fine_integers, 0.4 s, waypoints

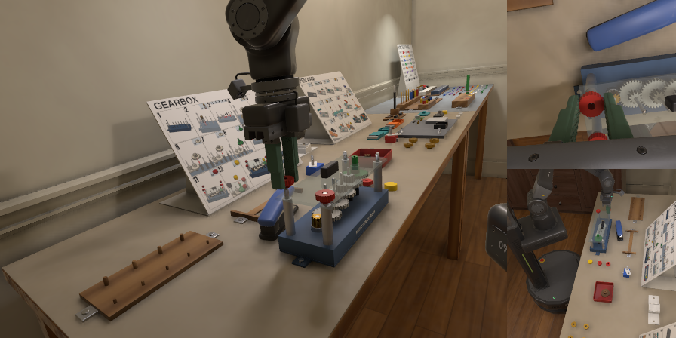R 460 -140 129, 0 0 -100, -57 -82 0, 27. Base. Camera 437 336 287, 14 -95 -28, -99 -11 -12
46008,-13997,12923,29955,-9467,-30,2654,0,0,0

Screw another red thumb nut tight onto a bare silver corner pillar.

45979,-14001,11924,29954,-9474,-32,1587,4,2,0
